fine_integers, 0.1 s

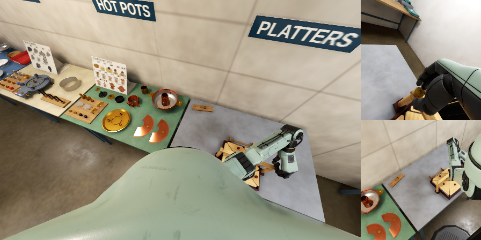R 243 -594 1000, 0 0 -100, -99 -13 0, 34, tips 19 30 148, 30 83 150, 8 83 150, -13 49 80. Base. Camera 100 -1 1775, 53 -1 -84, -1 -100 0
24341,-59354,100026,-23645,20657,36,3366,1936,3001,14824,3043,8295,14961,840,8261,14997,-1319,4858,7973,0,0,0

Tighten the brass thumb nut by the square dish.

24320,-59331,100002,-26409,16977,47,3376,1951,2987,14827,3090,8303,14961,839,8273,14945,-1317,4859,7985,-7,1,-2
